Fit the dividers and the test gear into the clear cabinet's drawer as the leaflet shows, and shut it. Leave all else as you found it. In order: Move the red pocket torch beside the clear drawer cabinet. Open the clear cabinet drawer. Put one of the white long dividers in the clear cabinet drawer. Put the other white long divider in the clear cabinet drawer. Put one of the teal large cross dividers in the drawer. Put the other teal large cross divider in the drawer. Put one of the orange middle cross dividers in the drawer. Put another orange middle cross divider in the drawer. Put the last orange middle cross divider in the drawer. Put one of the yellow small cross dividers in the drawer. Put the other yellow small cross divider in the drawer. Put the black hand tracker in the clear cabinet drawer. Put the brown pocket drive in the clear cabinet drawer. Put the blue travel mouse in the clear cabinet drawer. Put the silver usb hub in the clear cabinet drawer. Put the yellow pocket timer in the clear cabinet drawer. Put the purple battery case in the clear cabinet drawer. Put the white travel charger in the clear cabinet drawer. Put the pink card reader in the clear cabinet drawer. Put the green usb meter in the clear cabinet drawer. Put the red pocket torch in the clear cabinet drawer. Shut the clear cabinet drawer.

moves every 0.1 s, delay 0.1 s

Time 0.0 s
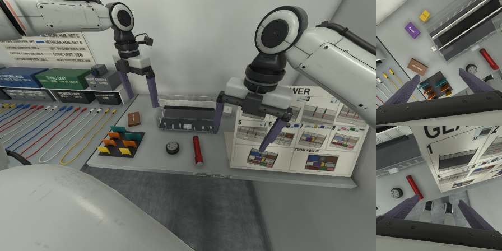C542 R538573313501600502587500450128e586533262 L452570365500600499586499449128e401502309 E530543

hold
E490503
E465511
E433521
E409529
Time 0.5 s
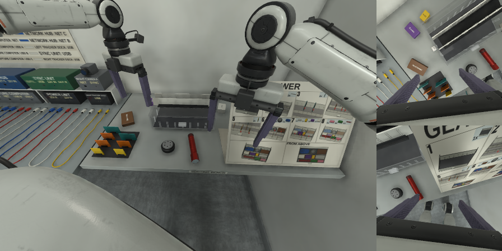C543 R534573315501600502589500454128e584533267 L446570363500600499589499454128e398502304 E527543

E402531
E418526
E449516
hold
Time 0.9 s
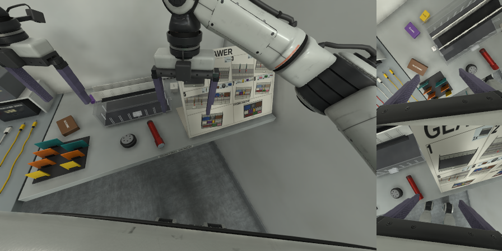C551 R495570323500600502600500494128e561530300 L395567331501600499600499494128e376499258 E503551

hold
hold
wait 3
R500499500 L500499500
R500495500e500495500 L500495500e500495500
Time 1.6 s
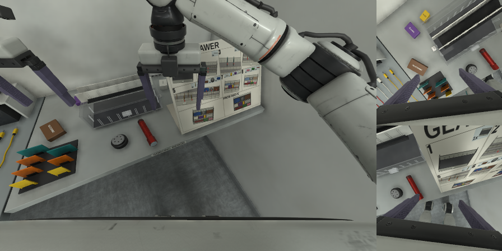C552 R491570323500600502600500500128e557530303 L390567326501600499600499499128e374499251 E500552

R500488500e500487500 L500487500e500487500
R500480500e500481500 L500480500e500481500
R500475500e499477500 L500475500e501478500
R500476500e499478500 L500476500e501478500
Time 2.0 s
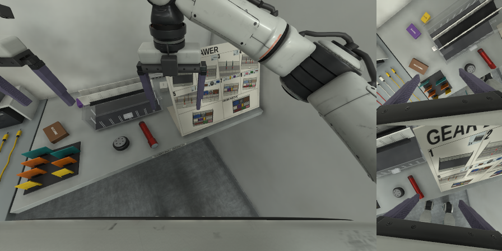C552 R491569323500600502600500500128e557529303 L390566326501600499600499499128e374499251 E500552

R500479500e500480500 L500479500e500479500
R500479500e500479500 L500479500e500479500
R500479500e500479500 L500480500e500480500
R500481500e500480500 L500481500e500481500
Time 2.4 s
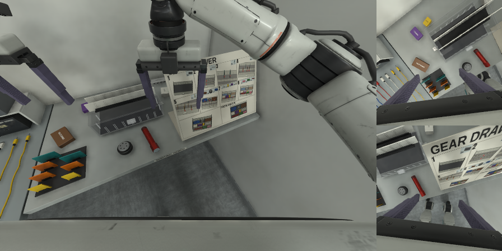C552 R491568323500600502600500500128e557529303 L390565326501600499600499499128e375498251 E500552

R500485500e501483500 L500484500e499482500
R500491500e501488500 L500491500e499486500
hold
hold
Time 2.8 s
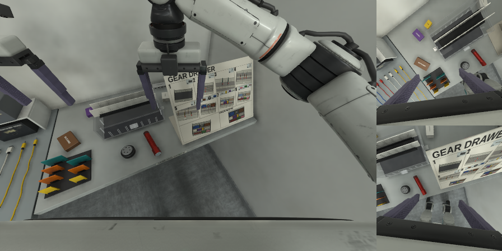C552 R491570323500600502600500500128e557529303 L390566326501600499600499499128e374499251 E500552

hold
hold
hold
B500500504
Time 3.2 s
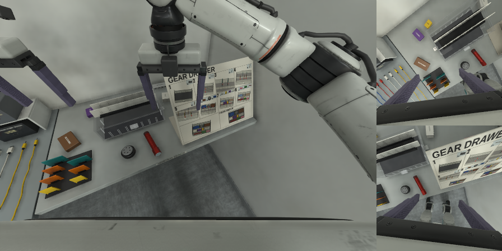C552 R491570323500600502600500500128e557529303 L390567326501600499600499499128e374499251 E500552

B501500515
B502500530
L499500499 B504500544
R498500500 L498500499 B505500556
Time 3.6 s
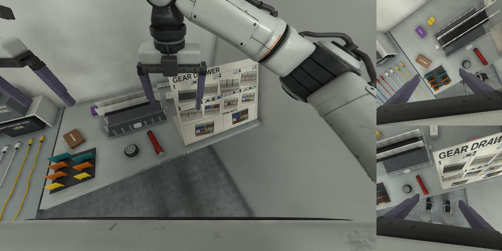C552 R490570323500600502600500500128e557529303 L390567326501600499600499499128e374499251 E500552

B505500564
B505501568
R500499499 B505501569
B505500566
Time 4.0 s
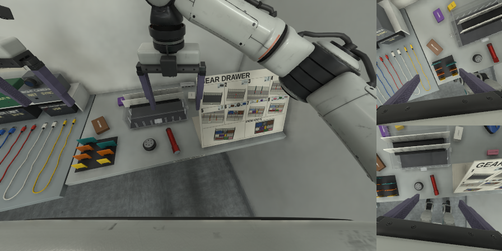C552 R490570323500600502600500500128e557529303 L390567326501600499600499499128e374499251 E500552

B504500558
B504500547
B503500534
R501500501 B501500519
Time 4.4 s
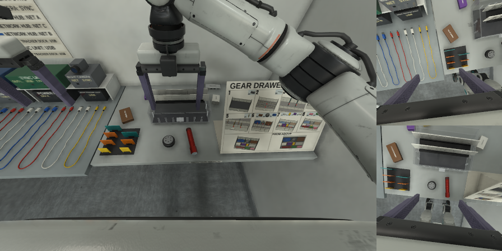C552 R490570323500600502600500500128e557529303 L390567326501600499600499499128e374499251 E500552

L502500501 B504500506
R502500500 B515500500
L501500502 B530500499
B543500500
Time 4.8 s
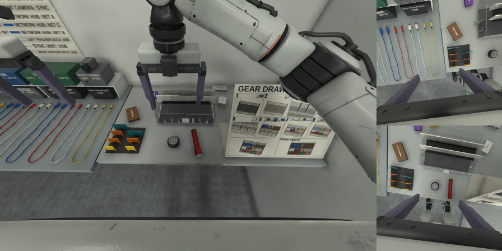C552 R491569324500600502600500500128e557529304 L390566326501600500600499499128e374499252 E500552

B548500500
B544500500
B532500500
B516500500
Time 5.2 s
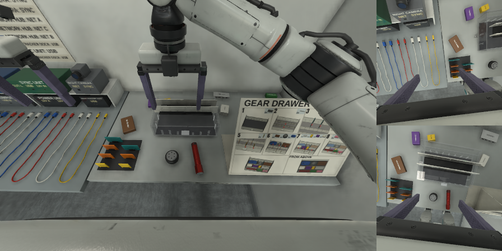C552 R491570323500600502600500500128e557529302 L390567326501600499600499499128e374499251 E500552

hold
hold
hold
hold
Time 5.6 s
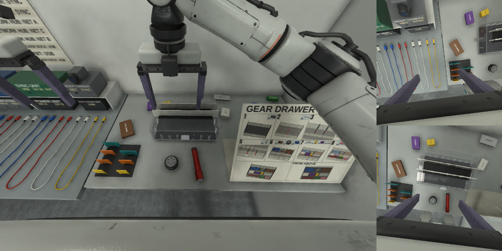C552 R491570323500600502600500500128e557530303 L390566326501600499600499499128e374499252 E500552

hold
hold
R495515488500500500460e505498500
R491531477500500500460e508495500
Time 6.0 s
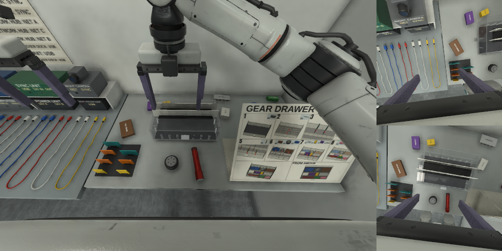C552 R491570323500600502600500500128e557529303 L390566326501600499600499499128e374499251 E500552

R490537473500500500460e506494500
R491536473
R491536475e498513500
R491538477499500501471 Le500503500
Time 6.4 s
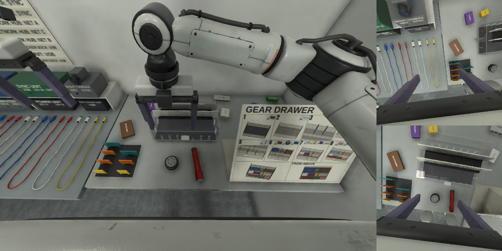C552 R487584314500600502600500500122e559530303 L390567326501600499600499499128e374499251 E500552

R492538481
R494540484
R496543487500500500500
R497538490
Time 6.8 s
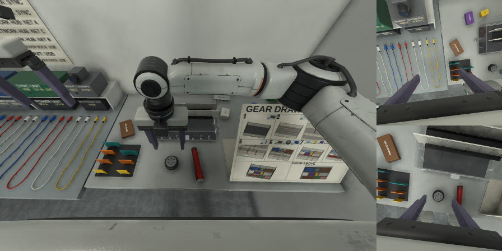C552 R483603304500600502600500499082e558537303 L390567326501600499600499499128e374499252 E500552

R498523494
hold
hold
R500500500
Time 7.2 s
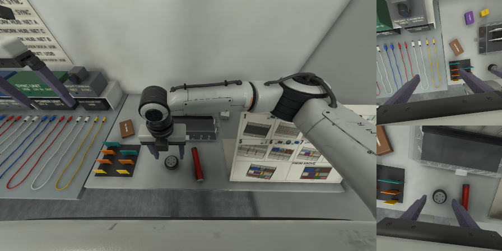C552 R482613301500600502600500500082e557543303 L390567326501600499600499499128e374499251 E500552

R500502500
R501513499
R501524499
R501529500
R501528499
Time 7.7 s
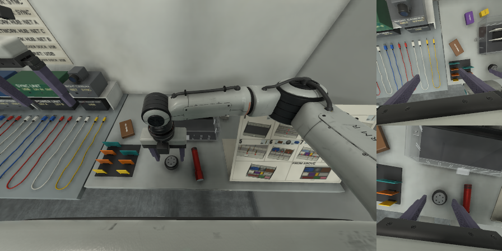C552 R482619301500600502600500499082e557546302 L390567326501600499600499499128e374499251 E500552

R501517499
hold
hold
R500500500500500500493
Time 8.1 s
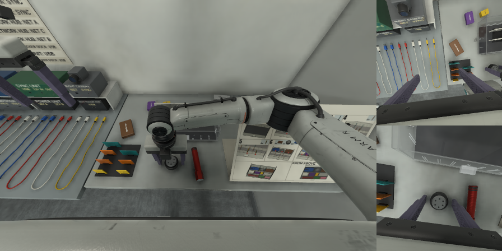C552 R483626300500600502600500500082e557550301 L390567326501600499600499499128e374499251 E500552

hold
hold
R500499500500500500493
hold
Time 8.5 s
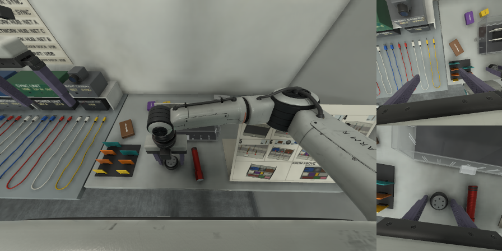C552 R483626300500600502600500500068e557550301 L390567326501600499600499499128e374499251 E500552

R500500500500500500493
hold
R500500500500500500493
hold
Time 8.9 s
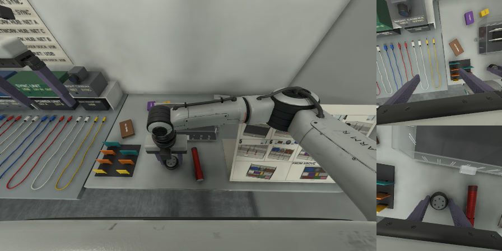C552 R483626300500600502600500500056e557550301 L390567326501600499600499499128e374499251 E500552

R500500500500500500493
hold
R500500500500500500493
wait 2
R501488499
R504477499
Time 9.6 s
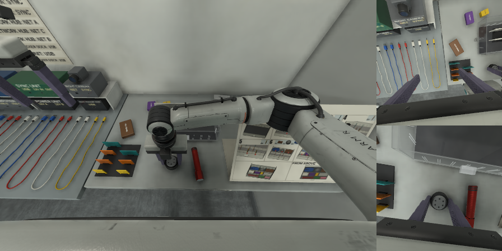C552 R483626300500600502600500500056e557550301 L390567326501600499600499499128e374499251 E500552

R509474498
R514476497
R523479495
R532481494e531487500
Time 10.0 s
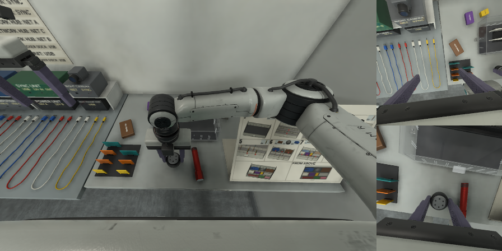C552 R487616299500600502600500500056e561545302 L390567326501600499600499499128e374499251 E500552

R540483493
R543484492
R544485491
R545486491
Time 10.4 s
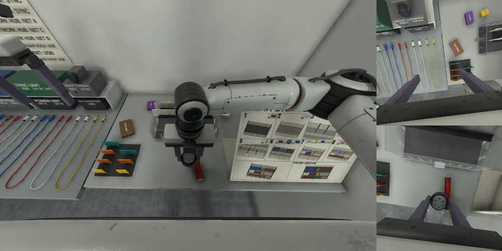C552 R503607296499600503600501500056e578540301 L390566326501600499600499499128e374499251 E500552

R545486493
R544488493
R543491494e541492477
R542495494
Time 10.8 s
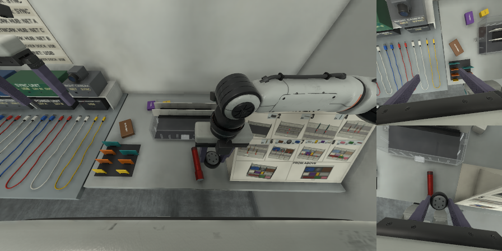C552 R522601293499600502600501500056e598537293 L390566326501600499600499499128e374499251 E500552

R542498495
R542499496
R543499496
R543500496
